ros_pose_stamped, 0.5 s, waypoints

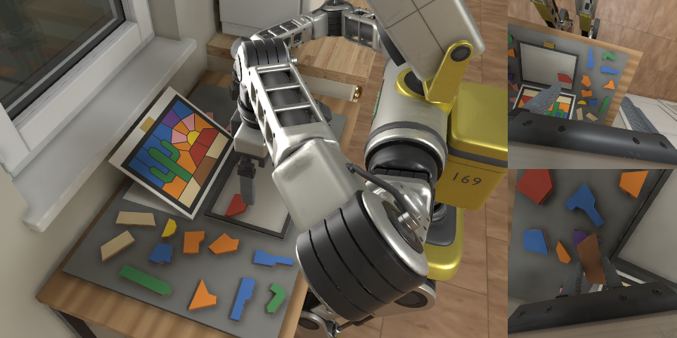R 443 -187 74, 1 0 -100, -62 78 0, 34. L 269 211 330, 0 0 -100, 0 100 0, 110. Base. Camera 132 637 839, 22 -63 -75, -94 -33 0
right_pose: {position: {x: 0.4429, y: -0.1866, z: 0.0744}, orientation: {x: -0.329, y: 0.944, z: 0.001, w: 0.004}}
right_gripper: {position: 0.0343}
left_pose: {position: {x: 0.2687, y: 0.2105, z: 0.3301}, orientation: {x: 0.000, y: -1.000, z: 0.000, w: 0.000}}
left_gripper: {position: 0.1100}
base: {forward: 0.0000, left: 0.0000, turn_left: 0.000}

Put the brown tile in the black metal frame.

right_pose: {position: {x: 0.4286, y: -0.1482, z: 0.0737}, orientation: {x: -0.030, y: 1.000, z: 0.000, w: 0.003}}
right_gripper: {position: 0.0316}
left_pose: {position: {x: 0.2687, y: 0.2106, z: 0.3301}, orientation: {x: 0.000, y: -1.000, z: 0.000, w: 0.000}}
base: {forward: -0.0001, left: 0.0000, turn_left: 0.000}
